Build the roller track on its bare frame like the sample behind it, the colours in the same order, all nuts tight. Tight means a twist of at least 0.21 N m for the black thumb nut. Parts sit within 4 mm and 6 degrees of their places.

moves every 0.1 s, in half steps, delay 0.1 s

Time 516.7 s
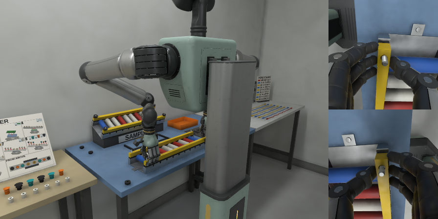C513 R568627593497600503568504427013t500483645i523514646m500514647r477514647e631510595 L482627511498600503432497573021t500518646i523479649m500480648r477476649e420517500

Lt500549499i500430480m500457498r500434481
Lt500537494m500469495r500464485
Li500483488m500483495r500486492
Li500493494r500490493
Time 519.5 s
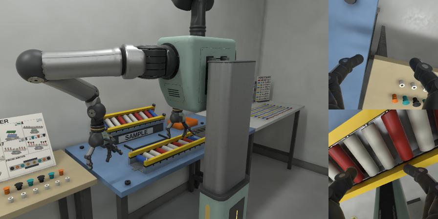C513 R518614564501600500593499538066t500451645i523603629m500535647r477600632e562513614 L427614479501600500446501416067t500549645i523398629m500465647r477398629e406506418

Rt500509500m500495500 Lt500491500m500505500
Rt500509500m500496500 Lt500491500m500504500
Rt500510500m500498500 Lt500490500m500502500
Rt500511500 Lt500489500
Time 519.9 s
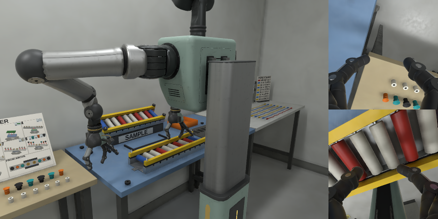C513 R517614564501600500592499540050t500461645i523603629m500528647r477600632e561513614 L427614479500600500449500414049t500539645i523398629m500472647r477398629e406506418

Rt500502499m500496499 Lt500498500i500501501m500505499
Rt500505498i500498502m500490497r500501499 Lt500495499i500504503m500511497r500504503
Rt500503500i500500499m500501500r500503497 Lt500498500i500499500m500499500r500500499
Rt500503500m500499500 Lt500499500i500499499m500498501r500499499 B502493500
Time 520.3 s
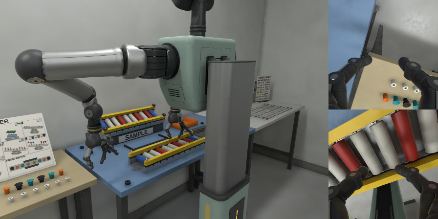C513 R517614564501600500592499540037t500468644i523602630m500522645r477599632e561513614 L427614479500600500449500414036t500533645i523400631m500479645r477400631e406506418

Rt500507499i500499501m500495499r500502499 Lt500497500m500494501 B506482500
Rt500502500i500504496m500503501r500504496 Lt500497500m500497501 B510469500
Ri500504496 B513458500
Rr500503497 B516449500
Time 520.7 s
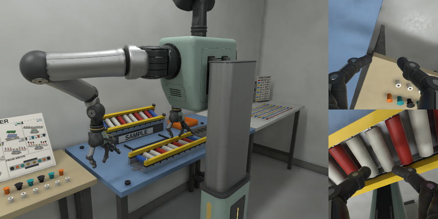C513 R521613572501600501592499540033t500472644i523600632m500522646r477600631e568513625 L431614487500600501449501414039t500530645i523398629m500474647r477397629e412506430

Ri500504496 B518443500
Ri500504496 L502498498 B519439500
B518439501
B517444501
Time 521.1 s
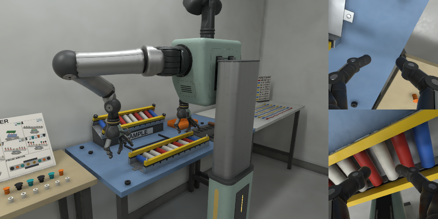C513 R535614596501600500592499540038t500471645i523600632m500527647r477602629e580513648 L444614511500600500448500414038t500529645i523398629m500473647r477397629e425506452

B516448500
B514456500
B510467500
B507479500
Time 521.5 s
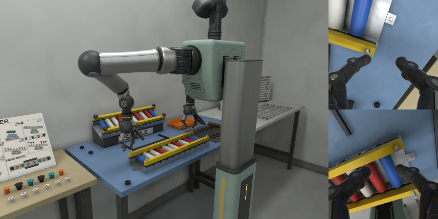C513 R546614615500600500592500540038t500471645i523600632m500527647r477603629e590513666 L456614530500600500449500414038t500529645i523398629m500473647r477397629e436506469

B503491500
hold
hold
hold
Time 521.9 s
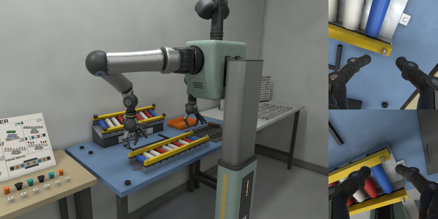C513 R547614618501600500592499540038t500471645i523600632m500527647r477603629e590513668 L457614533500600500449500414038t500529645i523398629m500473647r477397629e437506471

hold
hold
hold
hold
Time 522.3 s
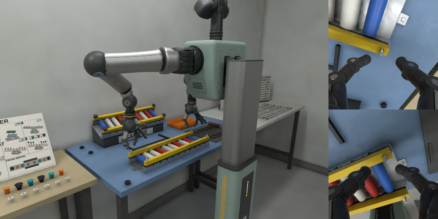C513 R547614618501600500592499540038t500471645i523600632m500527647r477603629e591513668 L457614533500600500449500414038t500529645i523398629m500473647r477397629e437506472

hold
R505498510500516500500 L485498506500484500500
R511500525500536500500 L464498516500466500500
R519502546500564500500 L437498533500440500500
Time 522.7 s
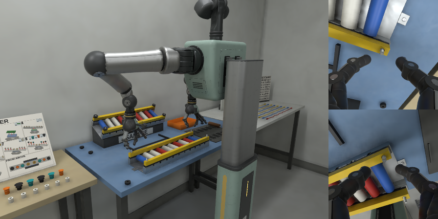C513 R548614620501600500595499532038t500471645i523600632m500527647r477603629e594513669 L454614534500600500456500410038t500529645i523398629m500473647r477397629e436506472

R527502561500586500500 L412500544500418500500
R530500569500598502500 L399498551500404500500e487494544
R530500571500602502500 L397496551500400500500
R530500571500604500500e564488495 L395496550500400502500
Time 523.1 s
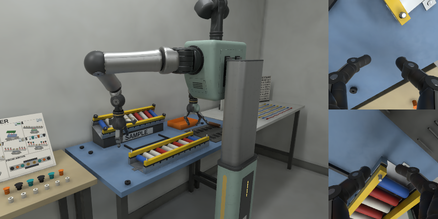C513 R553614633500600500595500469038t500471645i523600632m500527647r477603629e611513669 L435614543501600500517500401038t500529645i523398629m500473647r477397629e434506480

R530498569500604500500 L391500548500398502500
R529498567500602500500 L393500550502400502500
R532500569500604500500 L397504551502402502500e492512575
R530500569502602500500 L401530551500404500500
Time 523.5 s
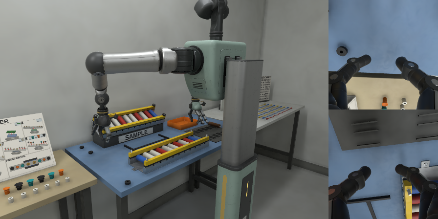C513 R559614648500600499545499411038t500471645i523600632m500527647r477603629e624511667 L411615554500600500580500440038t500529645i523398629m500473647r477397629e432508494

R530500569502600500500 L408558546500408502500
R527500567500600500500 L429560534500430502500
R525498568500602500500e521494494 L450542524500454502500
R527498565500602500500 L475518511500476502500
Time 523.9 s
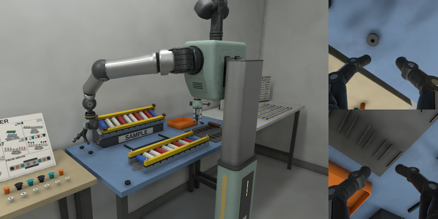C513 R564615664500600499471499404038t500471645i523600632m500527647r477603629e631511665 L393625563501600500600499495038t500529645i523398629m500473647r477397629e433518513

R529496567502604500500
R532496569502604500500 L502498496
R532496569500602500500
R530500571500604500500
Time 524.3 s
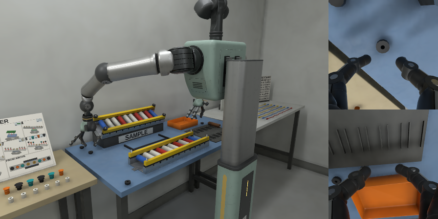C513 R570614679500600500412500452038t500471645i523600632m500527647r477603629e635511664 L391627564500600500600500502038t500529645i523398629m500473647r477397629e433519514

R528502571500604500500e494498503
R528500569502604500500
R528496569502602500500
R530498569500604500500
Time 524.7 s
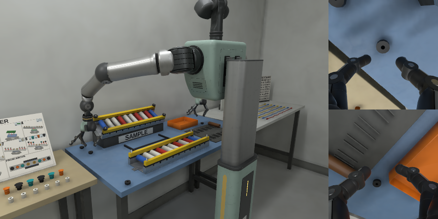C513 R576614695500600500404500528038t500471645i523600632m500527647r477603629e635511664 L391627564500600500600500501038t500529645i523398629m500473647r477397629e433519514

R528500569500604500500
R525526568502602500500
R525556564502596500500
R520560550502574500500
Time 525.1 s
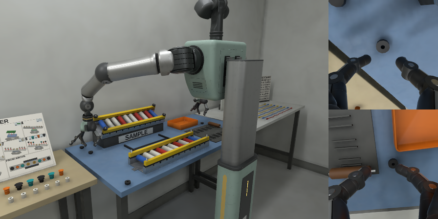C513 R581619710500600500451500587038t500471645i523600632m500527647r477603629e629516665 L391627564500600500600500501038t500529645i523398629m500473647r477397629e433519514

R512542533502550500500 L502500498
R507520513502526500500e478510504
R504504502
hold
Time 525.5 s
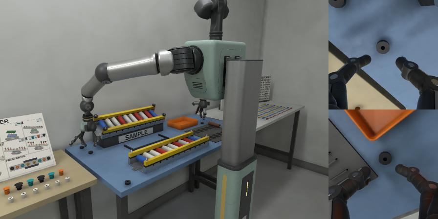C513 R584627717500600500482500598038t500471645i523600632m500527647r477603629e625519666 L391627564500600500600500501038t500529645i523398629m500473647r477397629e433519514

hold
hold
R500500498
R500500498
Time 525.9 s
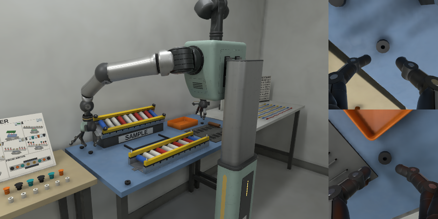C513 R584627717500600500481500598038t500471645i523600632m500527647r477603629e625519666 L391627564500600500600500501038t500529645i523398629m500473647r477397629e433519514

L502498498
hold
L502498498
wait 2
R502508500 L502508502
R502520502 L500520502
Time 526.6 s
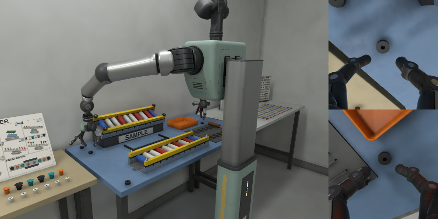C513 R584627717500600500481500598038t500471645i523600632m500527647r477603629e625520666 L391627564500600500600500501038t500529645i523398629m500473647r477397629e434519514

R502536502 L500536502
R504546502t500501500i500503497m500498500 L500544504t500499500m500502500
R502540500t500504500m500494500 L502540502t500495500m500506500
R502526498 L500524500500500502500
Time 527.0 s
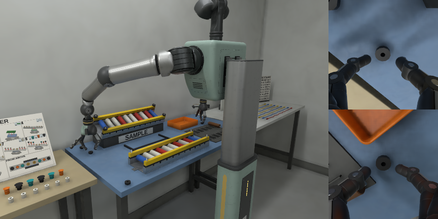C513 R584636718500600500481500598037t500472645i523600632m500526647r477603629e620525666 L391635565501600500600499501037t500529645i523398629m500474647r477397629e436525519

R502512498t500504500i500503497m500494500 L502512496t500495500m500506500
R502502498500500500500t500504501m500494500 Lt500495500m500506500
Rt500504501m500494500 L502500496t500495500m500506500
Rt500504500m500494500 Lt500495500m500506500
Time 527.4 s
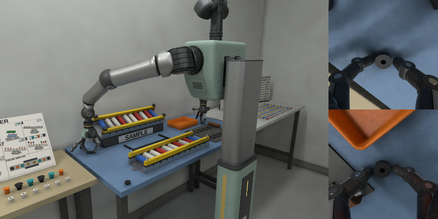C513 R584638718500600500481500598026t500476645i523599632m500519647r477603629e619526666 L390638565500600500600500501025t500523645i523398629m500481647r477397629e436526520

Rt500502499m500496498 Lt500498499m500504498
Rt500507497i500502498m500489495r500497503 Lt500494498i500503503m500511496r500504503
Rt500512496i500498501m500482492r500494505 Lt500489496i500505504m500518492r500506505
Rt500513495i500495504m500481492 Lt500487496i500506505m500520492r500506505
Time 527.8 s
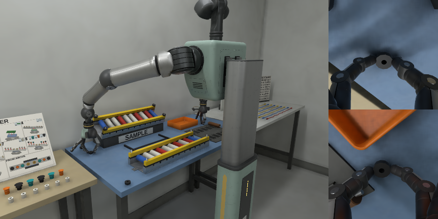C513 R584638718500600500481500598022t500477645i523598633m500517646r477602630e619526666 L390638565500600500600500501022t500522645i523399630m500483647r477399630e436526520

Ri500495504r500494505 Li500506505r500506505
Rt500513496i500496503r500494505 Lt500487495i500506505r500506505
R502496496r500493505 Li500507505r500507505
Rt500512496i500498501r500493505 L502496496i500507505r500507504
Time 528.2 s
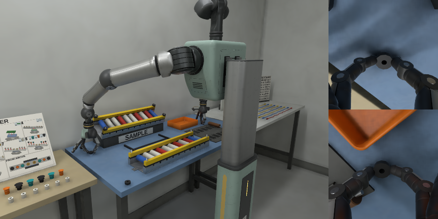C513 R584638718500600500481500598021t500478644i523591638m500517646r477595636e619526666 L390638565500600500600500501020t500521645i523406636m500483646r477406636e436526520

R502496498i500498501r500493504 Lt500488496i500507504r500507504
R502496498r500493504 Li500507504r500507504
Ri500496502r500494504 Li500507504m500520492r500507504
Ri500495503r500493504 Li500507504r500507504
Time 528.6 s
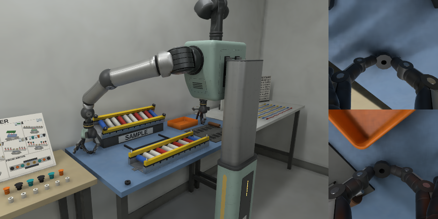C513 R584638718500600500481500598021t500478645i523589640m500517646r477586641e620526666 L390638565500600500600500501020t500521644i523414641m500483647r477414641e436526520

R500488496 L504486498i500507503r500507503
R500468496i500495502r500498501 L504466496
R498442486500494500500i500497501r500499500 L511442491500502500500e485458475
R491420469500486500500 L524422481500506500500
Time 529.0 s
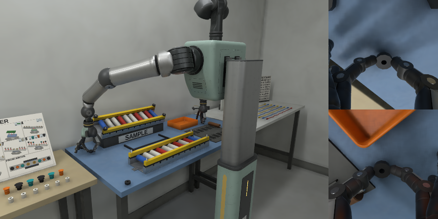C513 R584634718500600500481500598021t500478645i523583643m500517646r477581644e623522666 L391633565500600500600500501020t500521644i523422645m500483647r477422645e434521515

R485412451500478500500i500496502r500499500 L543418471500510500500
R481422436500472500500r500498501 L560426463500514498500
R478444426500466500500 L572446458500520498500
R476468424498464500500e521480494 L579468453500522498500
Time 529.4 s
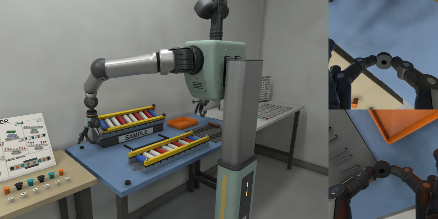C513 R581617706500600501463499593021t500478645i523579645m500517646r477580644e634514664 L401617559499600500600501492020t500521644i523422645m500483647r477423645e432511497

R474486426498464500500 L585486450500522498500
R472496425498464500500 L589494450500522498500e507492439
R471500423500462500500 L593498450500524498500e508492447
R473500422500462500500 L593500450500524500500
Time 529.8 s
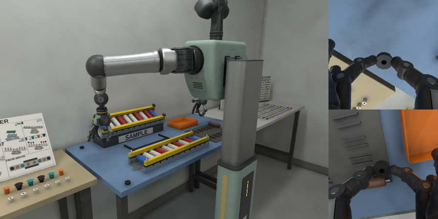C513 R575614690500600500439500579021t500478645i523578645m500517646r477579645e637513663 L420614549500600500597500475020t500521644i523422645m500483647r477423645e434509482

R473500422498464500500 L593500450500522500500
R473498422498464500500 L593500450500522498500
R473498422500462500500 L593500450500524498500
R476498426500464500500 L589502452500524498500
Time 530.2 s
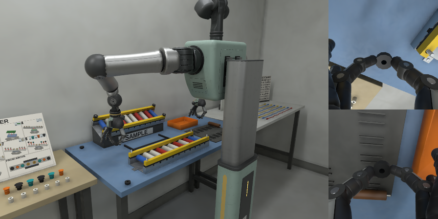C513 R569614673500600500419500559021t500478645i523578645m500517646r477578645e636514663 L440614539499600500591501459020t500521644i523422645m500483647r477423645e437510471

R476498426498464500500 L576502459500520498500
R474498424498464500500e471500511 L557500470500514500500
R472498425500464500500e463506512 L534500480500508500500
R472496425500464500500e461508512
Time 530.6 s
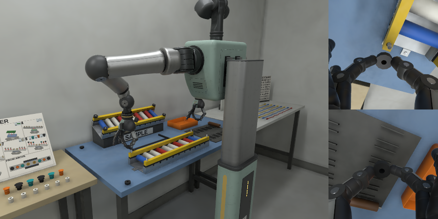C513 R564614657500600500406500535021t500478645i523578645m500517646r477578645e630515665 L455614531499600500585501447020t500521644i523422645m500483647r477423645e439511466

R474498424500464500500
R472498425500464500500
R473500422500462500500e437500515
R475500422500462500500e425484516
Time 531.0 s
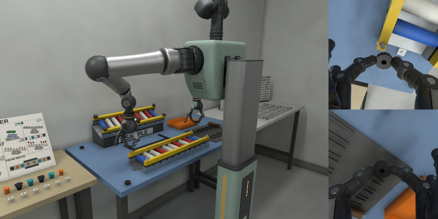C513 R558614641500600500400500509021t500478645i523578645m500517646r477578645e619517667 L455615531500600500585500447020t500521644i523422645m500483647r477423645e439511466

R476500424500464500500e419486513
R476502424498464500500e420498507
R478502432498466500500e422496503
R482500450500474500500e430490500
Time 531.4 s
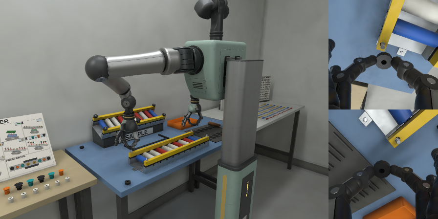C513 R552614625500600500402500481021t500478645i523578645m500517646r477578645e602515669 L455615531500600500585500447020t500521644i523422645m500483647r477423645e439511466

R491500469500462500500e454490499 L504498500
R498500486500428500500
R502498498500404502500
R502498500500396502500
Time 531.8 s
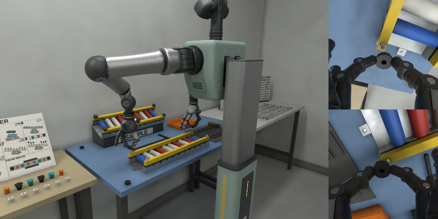C513 R550615619500600500418500443021t500478645i523578645m500517646r477578645e595513669 L455615531500600500585500447020t500521644i523422645m500483647r477423645e439511466

R502500500500394500500e494490501
R502500500500394500500
R502500500500394500500
R502500500502394500500e490488501
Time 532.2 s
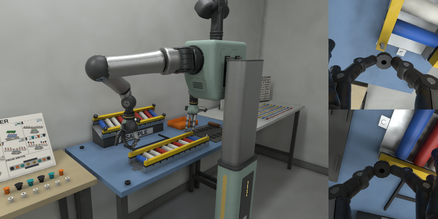C513 R550615619499600500483500402021t500478645i523578645m500517646r477578645e595512669 L455615531500600500585500447020t500521644i523422645m500483647r477423645e439510466

R502498500502392500500
R502498500500394500500e502502500
R504500500500394500500
R504500500500396500500
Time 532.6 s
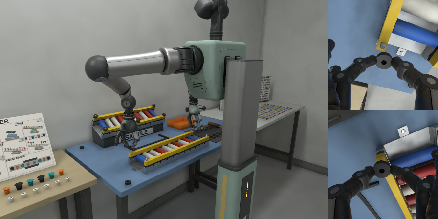C513 R550615620500600500551500414021t500478645i523578645m500517646r477578645e594511669 L455615531500600500585500447020t500521644i523422645m500483647r477423645e439511466

R504500500500394500500
R502500500500392502500e496486500
R502498500500394502500
R502496500502394500500
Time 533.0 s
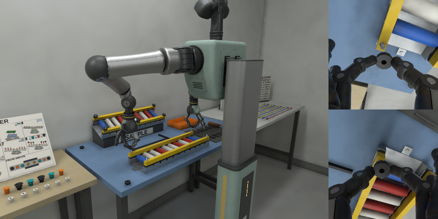C513 R550615620499600500599501485021t500478645i523578645m500517646r477578645e593509669 L455615531500600500585500447020t500521644i523422645m500483647r477423645e439511466

R502498500502392500500
R502498500500394500500
R502498500500394500500e492486499
R502498500500394500500
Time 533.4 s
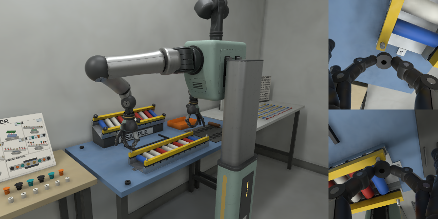C513 R550615620500600500580500560021t500478645i523578645m500517646r477578645e592507669 L455615531500600500585500447020t500521644i523422645m500483647r477423645e439511466

R502500498500394500500
R504500498500394502500e494488499 Le500500502
R504500500500394502500 Le497494506
R502498500500394500500
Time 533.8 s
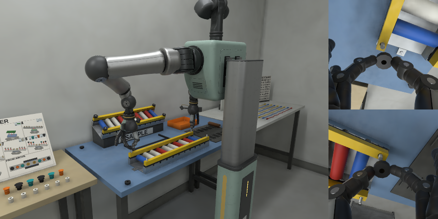C513 R550615619499600500513500599021t500478645i523578645m500517646r477578645e590504669 L455615531500600500585500447020t500521644i523422645m500483647r477423645e439510467

R502498500500418500500
R502498498500458500500
hold
hold
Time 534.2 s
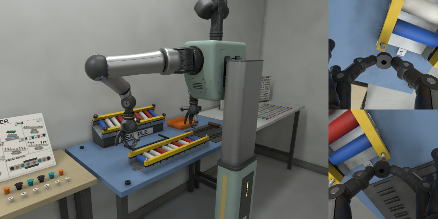C513 R550615619500600500465500594021t500478645i523578645m500517646r477578645e589503669 L455615531500600500585500447020t500521644i523422645m500483647r477423645e439510467

hold
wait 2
R504500502
hold
R502500502
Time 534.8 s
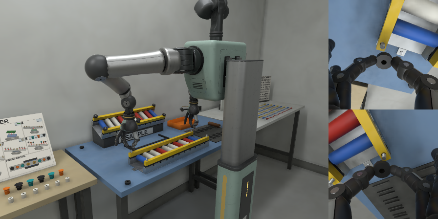C513 R550615620500600500466500594021t500478645i523578645m500517646r477578645e590504669 L455615531500600500585500447020t500521644i523422645m500483647r477423645e439510467

hold
hold
R500500498 L505500506
R496502498 L505502511
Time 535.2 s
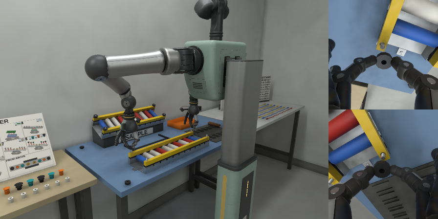C513 R550615620500600500466500594021t500478645i523578645m500517646r477578645e590504669 L455615531500600500585500447020t500521644i523422645m500483647r477423645e439510467

R492506499 L505504513
R492508499 L505506513
R494508499 L505506510
R498506500 L504506504
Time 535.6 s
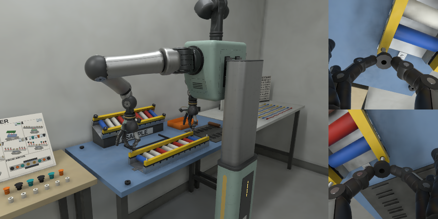C513 R548616619500600500466500594021t500478645i523578645m500517646r477578645e587505668 L456616534500600500585500447020t500521644i523422645m500483647r477423645e437511471

R500506500 L504508502
R502508500t500513495m500482493r500499500 L504508500
R504512500 L504510500
R504514500 L502512500
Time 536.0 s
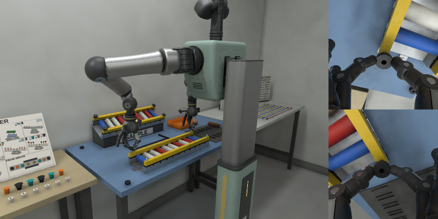C513 R548618620500600500466500594021t500478644i523578645m500517646r477578645e587506668 L456618534500600500585500447020t500521644i523422645m500483647r477423645e437512472

R502512500 L502512500
R502510498 L502510500
R502506498
hold
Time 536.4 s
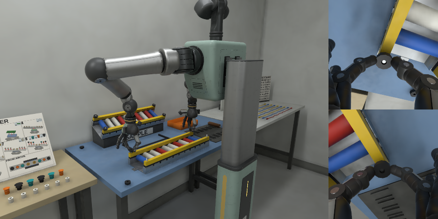C513 R548621619500600500466500594021t500479644i523578645m500517646r477577645e587508668 L456621534500600500585500447020t500521644i523422645m500483646r477423645e437513472

hold
R502500500500548500500 L504500498500548500500t500487495
R502500498500596500500t500513495m500480492e504508502 L504500498500596500500
R502500498500616500500 L504500498498616500500
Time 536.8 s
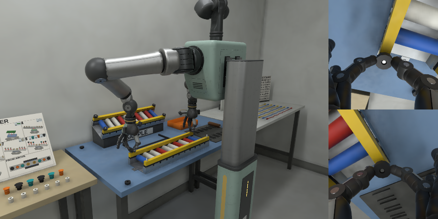C513 R548621619500600500489500599021t500479644i523578645m500517646r477577645e587509668 L457621534500600501569500428020t500521644i523422645m500483646r477423645e437513472

R502500498500618500500 L504500498498616500500e495494511
R502500498500618502500 L504498498500616500500
R502500498500618502500 L504498500500618500500
R500498498498616500500 L504500500500616500500e496498504
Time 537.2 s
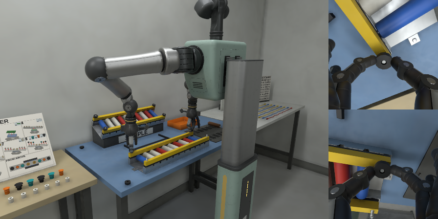C513 R548621619499600500569500572021t500479644i523578645m500517646r477577645e590513668 L457621534500600500490500401020t500521644i523422645m500483647r477423645e436512473

R500498498498618500500e506514497 L502500498500614500500
R500500498500618500500 L502498498500614500500
R500498500500616500500 L502498498500614500500
R500498500500618500500e506510499 L502498498500616500500e497492508
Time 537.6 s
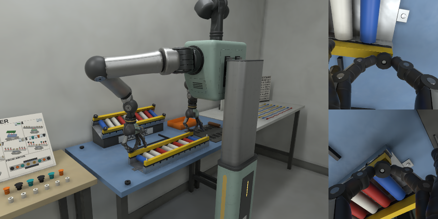C513 R548621619500600500600500493021t500479644i523578645m500517646r477577645e592516668 L457621533500600500418500443020t500521644i523422645m500483646r477423645e436511473

R500498500500618502500 L502498500500616502500
R500498500500618502500 L502500500500618502500
R500498500500616500500e504510500 L502498500500616500500
R500498502500618500500 L502498500500616500500
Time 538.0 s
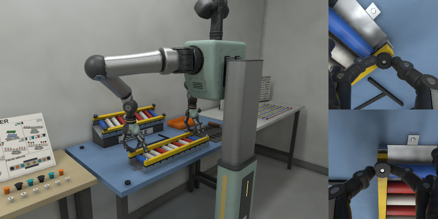C513 R548621619499600500558500419021t500479644i523578645m500517646r477577645e593519668 L457621533500600500403500526020t500521644i523422645m500483646r477423645e436510474

R500498502500618500500 L502500500500616500500e497494510
R502498502500616500500 L502500500500614500500
R502498502500616502500e506508499 L504498502500616500500e500504500
R502498502500618502500 L504498502500616500500
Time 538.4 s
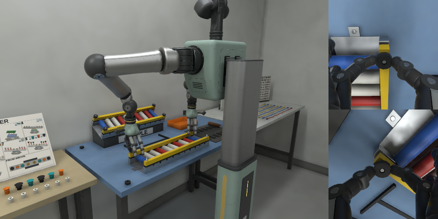C513 R547621619500600500475500403021t500479644i523578645m500517646r477577645e595521667 L457621533500600500456500590020t500521644i523422645m500483646r477423645e436510474

R502498502500618500500 L504500502502616500500
R504498502498618500500e496490500 L504498502502616500500
R504498502498618500500t500510497m500484494 L506498501500616500500t500490497m500516494
R504498500500618500500t500503499m500495498e498498500 L506498501500618500500t500497499m500506498e495496511
